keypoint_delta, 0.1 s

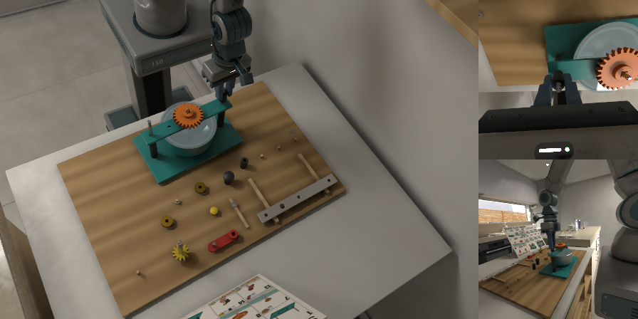R 44 784 640, 0 100 0, -83 0 -55, 19. Base. Camera 954, 9 87 49, 99 -11 0

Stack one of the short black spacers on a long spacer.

R500505500484500490516500511 B500500500
